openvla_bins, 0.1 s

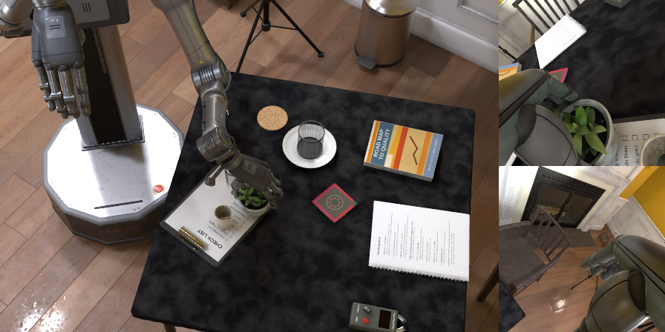R -329 -163 1376, 1 54 84, 17 83 -53, 114, tips 18 -13 147, 25 124 148, 5 125 149, -15 125 145, -33 123 122. L 13 95 2079, 1 54 84, -97 -20 14, 91, tips 18 -7 148, 25 -121 149, 5 -110 149, -15 -109 145, -32 -109 129. Camera 2614, -1 -54 -84

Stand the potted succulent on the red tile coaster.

128 128 128 128 128 128 255 128 128 128 128 128 128 128 128 128 128 128 128 128 128 128 128 128 128 128 128 128 157 129 121 126 128 132 129 128 130 128 128 128 128 128 128 128
